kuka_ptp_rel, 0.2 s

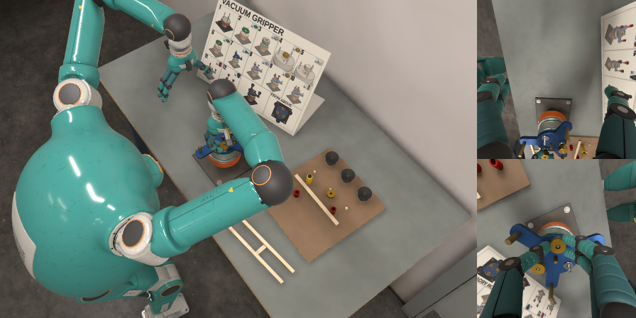R joints 139 51 -91 113 -63 78 101, 386 -26 150, 0 0 -100, -97 25 0, 17, tips 0 -17 146, 12 17 146, -12 17 146. L joints 126 85 -81 125 -65 91 72, 385 218 164, -1 0 -100, 100 9 -1, 126, tips 0 84 140, 12 -83 141, -12 -83 141. Torso joints 417. Base. Camera 63 -672 1284, 25 44 -86, 87 -50 0

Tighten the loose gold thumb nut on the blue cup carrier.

R: PTP_REL {A1 2.34, A2 -0.22, A3 -3.89, A4 0.12, A5 1.42, A6 -2.81, A7 20.83}
R: GRIP(1.9)
L: PTP_REL {A1 -0.59, A2 -0.22, A3 -0.37, A4 -0.02, A5 -0.38, A6 -0.46, A7 -0.10}
SET_torso({t1 2.6})
